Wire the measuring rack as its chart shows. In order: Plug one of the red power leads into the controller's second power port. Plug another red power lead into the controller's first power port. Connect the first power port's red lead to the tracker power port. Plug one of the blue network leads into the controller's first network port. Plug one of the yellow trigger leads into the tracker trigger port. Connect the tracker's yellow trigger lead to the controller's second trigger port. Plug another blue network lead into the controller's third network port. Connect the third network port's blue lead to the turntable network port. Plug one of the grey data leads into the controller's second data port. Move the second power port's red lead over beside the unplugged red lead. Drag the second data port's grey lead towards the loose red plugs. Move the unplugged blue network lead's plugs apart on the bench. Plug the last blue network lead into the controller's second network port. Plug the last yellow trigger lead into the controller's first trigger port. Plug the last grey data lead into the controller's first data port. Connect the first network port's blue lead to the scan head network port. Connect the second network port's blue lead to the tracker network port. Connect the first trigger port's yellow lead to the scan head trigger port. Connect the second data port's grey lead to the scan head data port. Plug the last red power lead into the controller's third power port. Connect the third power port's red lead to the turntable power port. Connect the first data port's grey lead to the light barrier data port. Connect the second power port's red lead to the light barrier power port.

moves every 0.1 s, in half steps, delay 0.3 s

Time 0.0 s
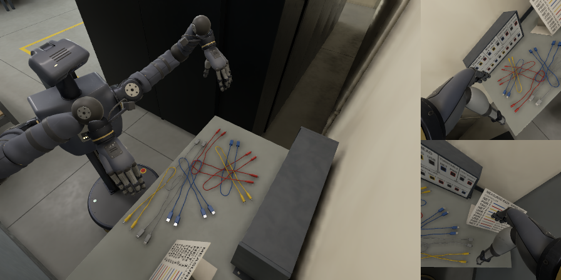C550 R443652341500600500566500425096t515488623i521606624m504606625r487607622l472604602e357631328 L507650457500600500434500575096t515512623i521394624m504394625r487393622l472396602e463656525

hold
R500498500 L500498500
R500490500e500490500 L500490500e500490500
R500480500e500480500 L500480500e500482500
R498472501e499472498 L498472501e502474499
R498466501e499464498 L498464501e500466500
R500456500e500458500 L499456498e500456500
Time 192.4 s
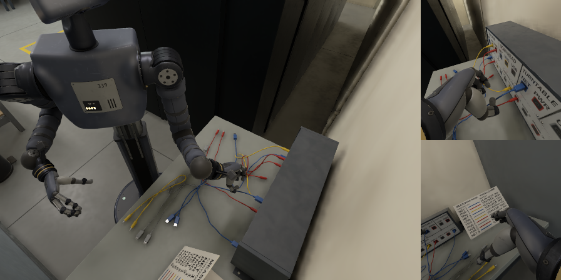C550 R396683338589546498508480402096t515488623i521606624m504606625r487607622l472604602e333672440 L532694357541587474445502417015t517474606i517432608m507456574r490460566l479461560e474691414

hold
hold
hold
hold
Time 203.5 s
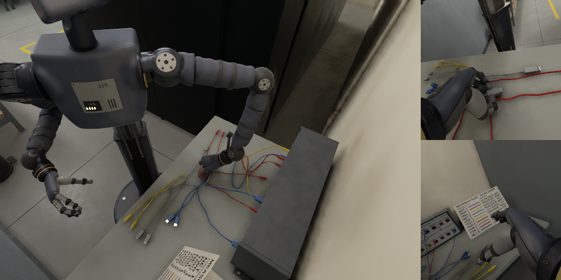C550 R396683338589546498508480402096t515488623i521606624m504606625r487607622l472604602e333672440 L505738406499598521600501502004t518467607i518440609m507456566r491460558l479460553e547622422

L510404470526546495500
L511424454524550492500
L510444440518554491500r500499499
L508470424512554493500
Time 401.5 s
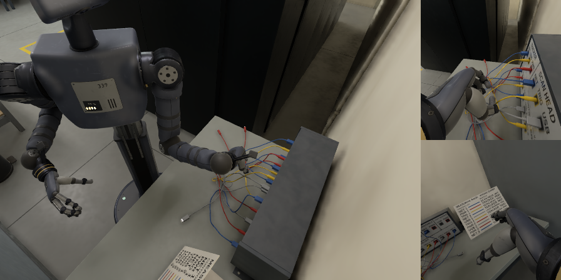C550 R396683338589546498508480402096t515488623i521606624m504606625r487607622l472604602e333672440 L542692378552585499498500400011t517472606i517434608m507456574r490460566l478461559e462689400

L503516578502440499500e520482453
L491522572501440502500e520480453
L487522570501442502500e526480455
L489524568502442499500e533480460
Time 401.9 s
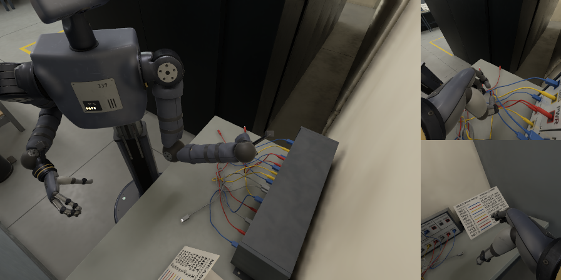C550 R396683338589546498508480402096t515488623i521606624m504606625r487607622l472604602e333672440 L549692402547585523543500410011t517472606i517434608m507456574r490460566l478461559e468686390

L489524568502442499500e543476460
L487524570500442500500e554466455
L485526571500442500500e564460455
L479536573500442500500e570456460
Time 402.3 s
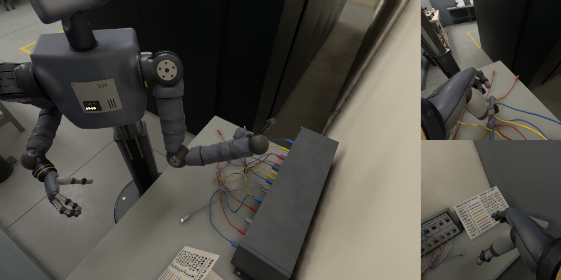C550 R396683338589546498508480402096t515488623i521606624m504606625r487607622l472604602e333672440 L546697418533585541578500437011t517472606i517434608m507456574r490460566l478461559e473682380

L467550577498442501500e574456469
L454562579498446501500e576456481
L445574576498452501500e567468500
L438580571497460500500e545496527
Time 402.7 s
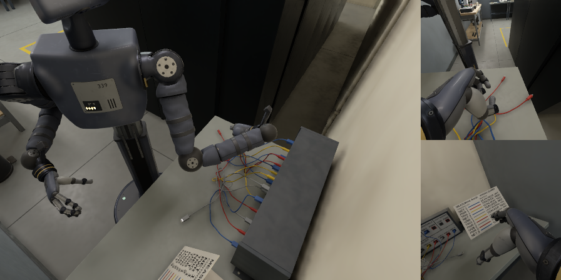C550 R396683338589546498508480402096t515488623i521606624m504606625r487607622l472604602e333672440 L541705434512585551597500476011t517472606i517434608m507456574r490460566l478461559e486674371

L435582566497466500500e522520546
L441574559499472498500
L455558544499478498500
L469538528497486500500
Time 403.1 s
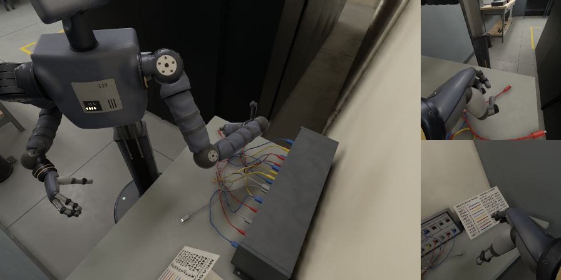C550 R396683338589546498508480402096t515488623i521606624m504606625r487607622l472604602e333672440 L530719448496586551600501507011t517472606i517434608m507456574r490460566l478461559e500669372

L484520515
L492508506500498500500
hold
hold
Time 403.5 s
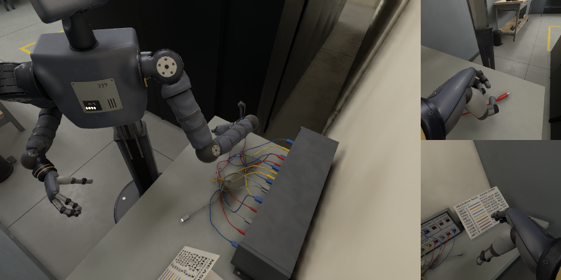C550 R396683338589546498508480402096t515488623i521606624m504606625r487607622l472604602e333672440 L519733458487587548597501524011t517472606i517434608m507456574r490460566l478461559e502673381

hold
L501516512500490500500
L502534523500482500500
L503540528500480500500
L501538524499484498500
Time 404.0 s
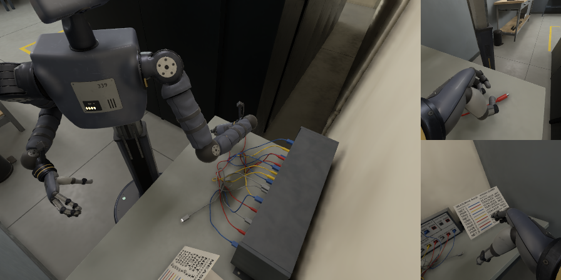C550 R396683338589546498508480402096t515488623i521606624m504606625r487607622l472604602e333672440 L518733459487587548597500525011t517472606i517434608m507456574r490460566l478461559e501674382

L499532516499490498500
L496524508
L497512502
hold
